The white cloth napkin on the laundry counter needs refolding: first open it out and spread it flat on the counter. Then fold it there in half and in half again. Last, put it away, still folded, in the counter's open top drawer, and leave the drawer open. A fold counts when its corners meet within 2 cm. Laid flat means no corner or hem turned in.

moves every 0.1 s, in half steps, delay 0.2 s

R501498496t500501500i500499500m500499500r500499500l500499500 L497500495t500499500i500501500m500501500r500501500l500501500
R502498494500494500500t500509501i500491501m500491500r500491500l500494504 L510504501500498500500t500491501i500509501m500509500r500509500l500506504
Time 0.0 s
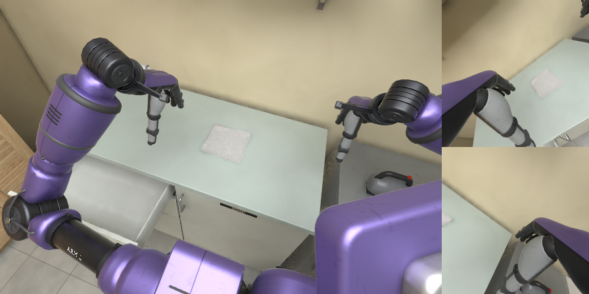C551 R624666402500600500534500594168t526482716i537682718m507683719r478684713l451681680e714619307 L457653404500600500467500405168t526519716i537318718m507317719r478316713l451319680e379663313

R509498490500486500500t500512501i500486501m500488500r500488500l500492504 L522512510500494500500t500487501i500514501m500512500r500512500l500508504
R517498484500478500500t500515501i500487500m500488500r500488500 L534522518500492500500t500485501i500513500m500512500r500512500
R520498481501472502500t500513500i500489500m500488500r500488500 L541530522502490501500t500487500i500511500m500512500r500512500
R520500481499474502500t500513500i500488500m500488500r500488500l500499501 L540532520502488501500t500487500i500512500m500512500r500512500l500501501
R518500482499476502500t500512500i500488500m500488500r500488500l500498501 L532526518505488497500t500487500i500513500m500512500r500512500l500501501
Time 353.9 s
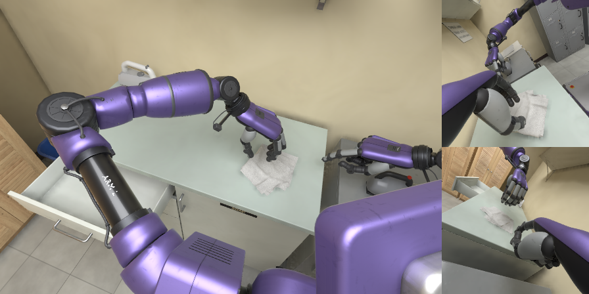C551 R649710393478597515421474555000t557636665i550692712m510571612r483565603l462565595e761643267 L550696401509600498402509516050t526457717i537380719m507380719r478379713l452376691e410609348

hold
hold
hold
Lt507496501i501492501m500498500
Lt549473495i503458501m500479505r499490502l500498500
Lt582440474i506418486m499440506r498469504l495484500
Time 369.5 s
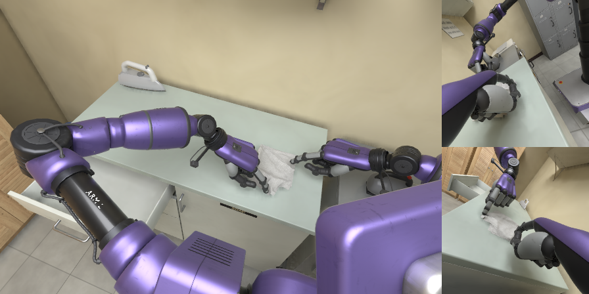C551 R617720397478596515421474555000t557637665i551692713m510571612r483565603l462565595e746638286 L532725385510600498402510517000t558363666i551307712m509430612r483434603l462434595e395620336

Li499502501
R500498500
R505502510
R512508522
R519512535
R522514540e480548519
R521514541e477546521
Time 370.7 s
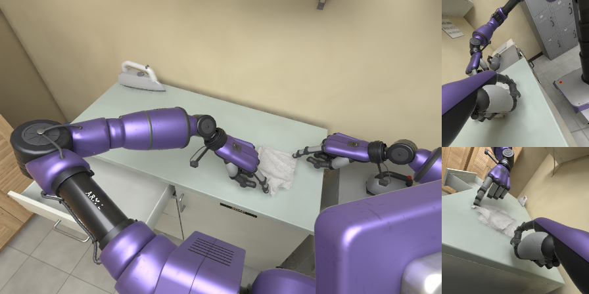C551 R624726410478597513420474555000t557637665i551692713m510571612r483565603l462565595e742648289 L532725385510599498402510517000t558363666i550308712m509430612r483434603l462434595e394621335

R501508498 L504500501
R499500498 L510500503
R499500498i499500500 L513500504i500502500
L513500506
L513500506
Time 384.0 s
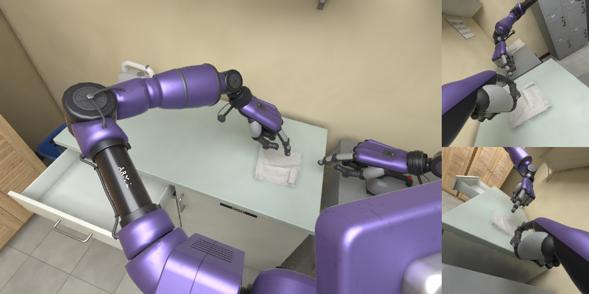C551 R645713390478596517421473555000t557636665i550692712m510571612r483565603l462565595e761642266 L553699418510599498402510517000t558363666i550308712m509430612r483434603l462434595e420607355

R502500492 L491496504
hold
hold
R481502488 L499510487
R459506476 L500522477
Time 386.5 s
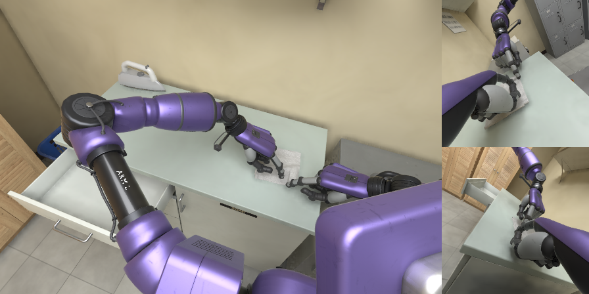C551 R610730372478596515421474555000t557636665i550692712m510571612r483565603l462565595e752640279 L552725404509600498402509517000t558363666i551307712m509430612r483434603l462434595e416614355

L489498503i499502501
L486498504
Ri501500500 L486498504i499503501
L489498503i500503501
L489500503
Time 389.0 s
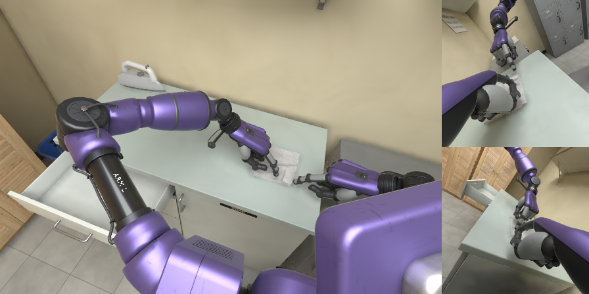C551 R617723372478596516421473555000t557637665i550693712m510571612r483565603l462565595e756635273 L547725407509600498402510517000t558363666i550308713m509430612r483434603l462434595e413616353

R520494502 L499500498
Li499502500
R499502498
hold
hold
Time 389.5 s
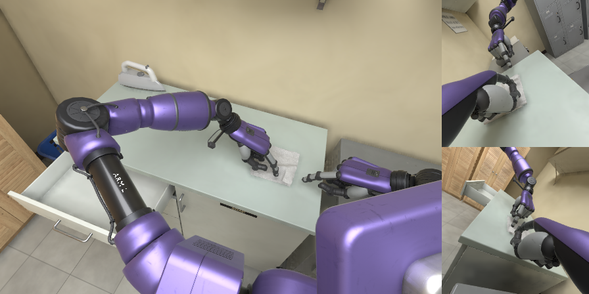C551 R625720373478596515421473555000t557636665i550692712m510571612r483565603l462565595e760636268 L546725407509600498402510517000t558363666i550308713m509430612r483434603l462434595e413616353

Li500502501
hold
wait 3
R482502503 L498478499i500501501
R466506509 L495456503
R454510514e463508550 L482442520
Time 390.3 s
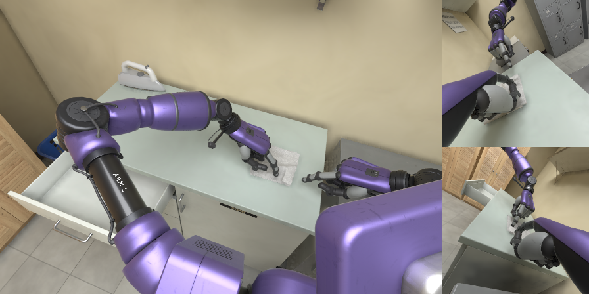C551 R625720373478597515421474555000t557636665i550692712m510571612r483565603l462565595e760635268 L546725407509600498402510517000t558363666i550308712m509430612r483434603l462434595e413616353

R452510515 L467446534i500499499
R459518513 L463448543
R470526510 L463454543
R482526505 L466458538
R489520503 L472466532
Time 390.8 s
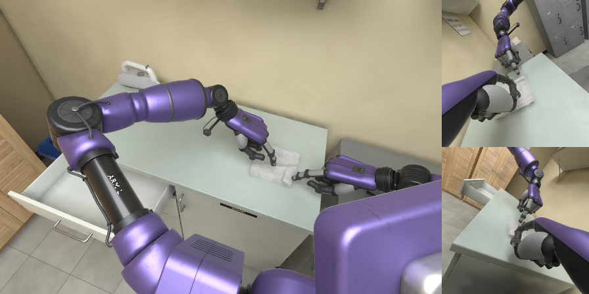C551 R615724377479597513420475555000t557637665i550692712m510571612r483565603l462565595e752635278 L541712414510600499402510517000t558363666i550308712m509430612r483434603l462434595e410614350

R491510504 L482480518
R489502503
R488498505
R488498505
R488500505
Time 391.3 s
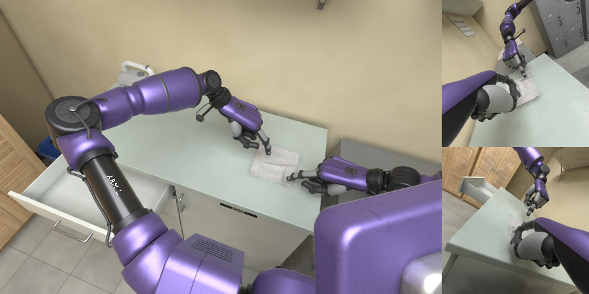C551 R612729379478597514421474555000t557636665i550692712m510571612r483565603l462565595e750638281 L536705421509600498402510517000t558363666i550308712m509430612r483434603l462434595e411613350

R488500505
R490498505e482510518
R490498505
R488498505
R489500503
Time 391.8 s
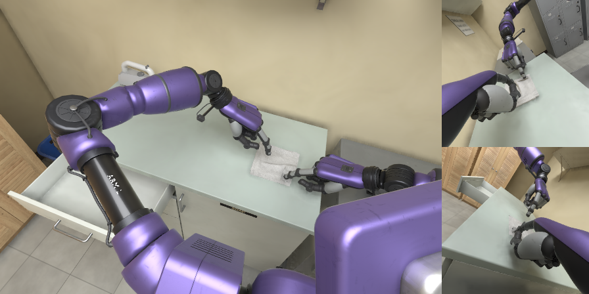C551 R609729382478597514421474555000t557636665i550692712m510571612r483565603l462565595e747638284 L536705421509600498402509517000t558363666i550308712m509430612r483434603l462434595e411613350

R493498502
hold
hold
hold
hold
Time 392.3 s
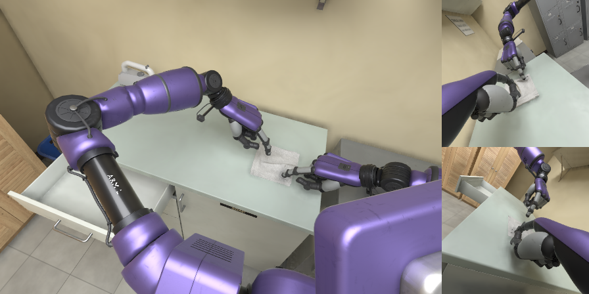C551 R607729384478597514421474555000t557636665i550692712m510571612r483565603l462565595e745638286 L536705421509600498402509517000t558363666i550308712m509430612r483434603l462434595e411613350

R497500497
R492500498
R489498501
R487498502
R487498502
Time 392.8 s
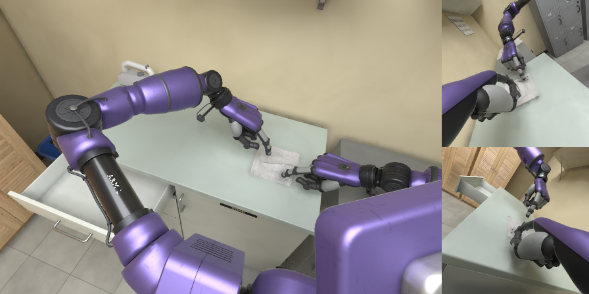C551 R607729384478597514421474555000t557636665i550692712m510571612r483565603l462565595e745638286 L536705421509600498402509517000t558363666i550308712m509430612r483434603l462434595e411613350

R487500501
R487500501
R492498500
hold
hold
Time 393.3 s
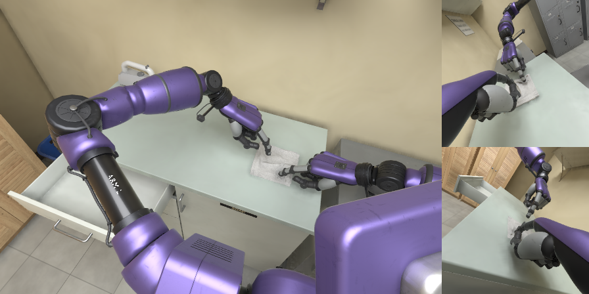C551 R604729385478597514421474555000t557637665i550692712m510571612r483565603l462565595e743638288 L536705421509600498402509517000t558363666i550308712m509430612r483434603l462434595e411613350

hold
hold
R502500492
R507500490
R508498486
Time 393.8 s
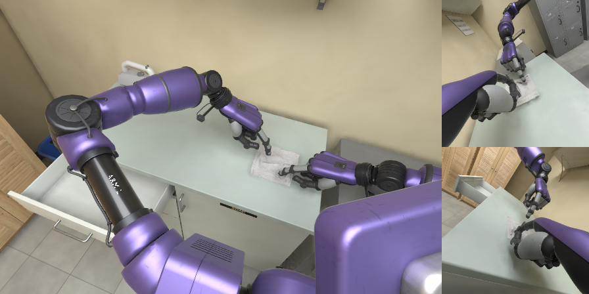C551 R604729386478597515421474555000t557637665i550692712m510571612r483565603l462565595e743638288 L536705421509600498402509517000t558363666i550308712m509430612r483434603l462434595e411613350

R508498486
R508498488
R509500490e500508500
R510500488
R508498488
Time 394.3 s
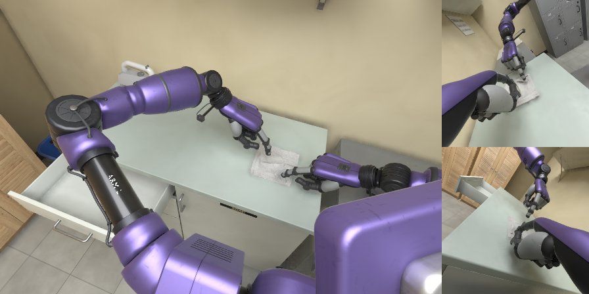C551 R607728383478596515421473555000t557637665i550692712m510571612r483565603l462565595e745639286 L536705421509600498402509517000t558363666i550308712m509430612r483434603l462434595e411613350

R506500487
R505500489
R507498490
R508498488
R508498488
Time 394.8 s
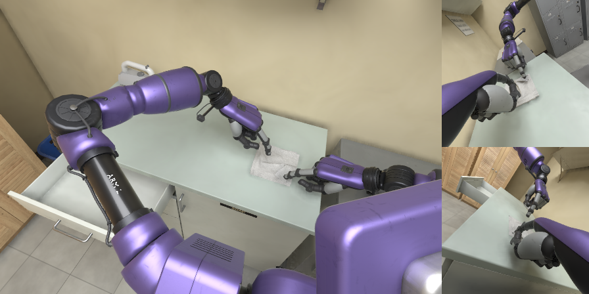C551 R609729381478596515421473555000t557636665i550692712m510571612r483565603l462565595e748638284 L536705421509600498402509517000t558363666i550308712m509430612r483434603l462434595e411612350

R507500490
R507500490
R505500489
R506498487
R505498489
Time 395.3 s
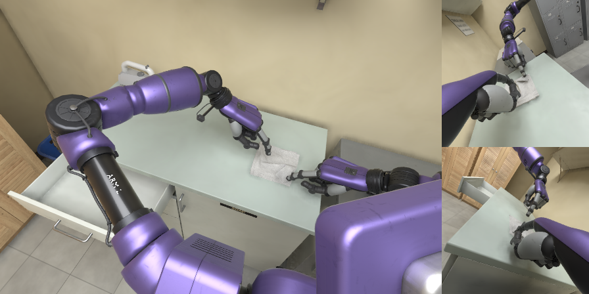C551 R612729379478596515421473555000t557636665i550692712m510571612r483565603l462565595e750638281 L536705421509600498402509517000t558363666i550308712m509430612r483434603l462434595e411612350

R504498493
R501498496
R499490496
R504478495
R520462489e507492491
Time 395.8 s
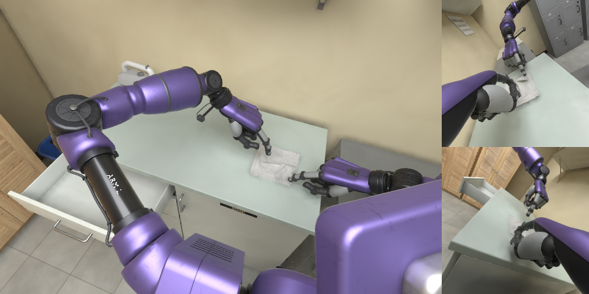C551 R613728378478596515421474555000t557636665i550692712m510571612r483565603l462565595e751638279 L536705421509600498402509517000t558363666i550308712m509430612r483434603l462434595e411612350

R538452484e519490476
R559452484e532500461
R568464486e535514456
R546480492
R514494496
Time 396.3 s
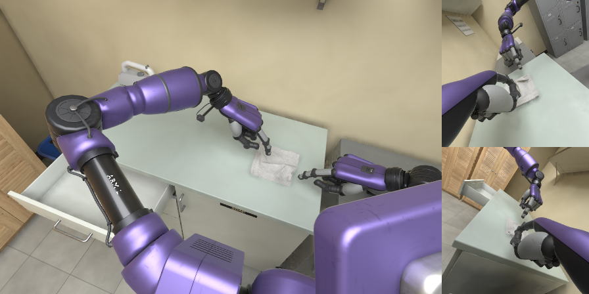C551 R623718375478596516421473555000t557636665i550692712m510571612r483565603l462565595e757633272 L535705421509600498402509517000t558363666i550308712m509430612r483434603l462434595e411613350

hold
hold
hold
hold
R501498496
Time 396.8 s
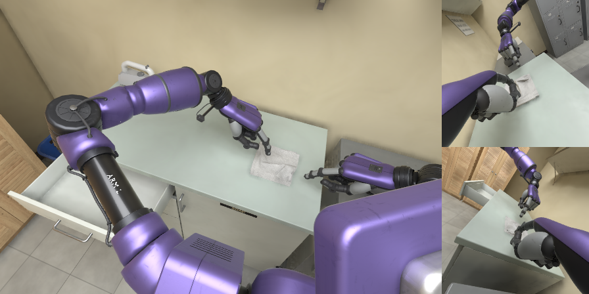C551 R627717375478596515421474555000t557637665i550692712m510571612r483565603l462565595e760634268 L535705421509600498402509517000t558363666i550308712m509430612r483434603l462434595e411612350

hold
hold
hold
hold
R482502503
R466506511
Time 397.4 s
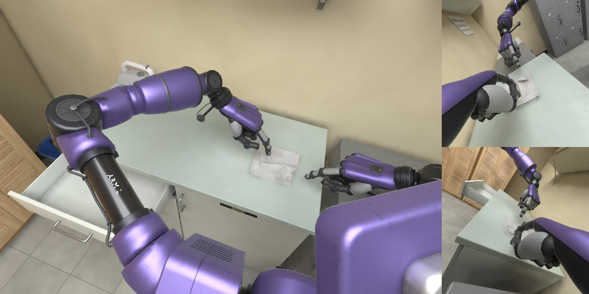C551 R627716374478596515421474555000t557636665i550692712m510571612r483565603l462565595e760634267 L536705421509600498402509517000t558363666i550308712m509430612r483434603l462434595e411612350

R451512517
R443514519e457514556
R439514518e455510556
R440512520e454510553
R444512519
